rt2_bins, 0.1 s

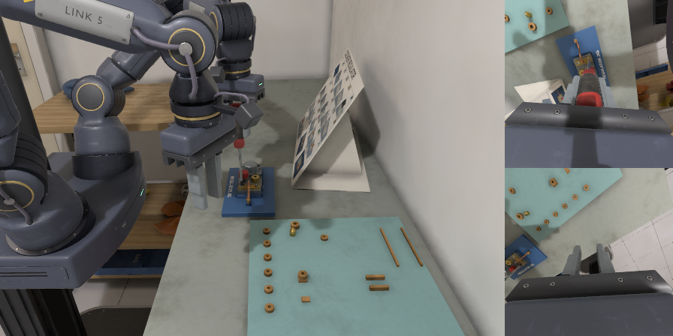R 408 -276 1046, 0 0 -100, -49 -87 0, 26. L 438 17 1031, 0 0 -100, -91 40 0, 29. Base. Camera 498 -761 1350, -4 88 -47, 100 2 -4

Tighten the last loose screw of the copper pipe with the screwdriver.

0 127 133 129 134 130 121 195 128 128 129 128 128 132 252 128 128 128
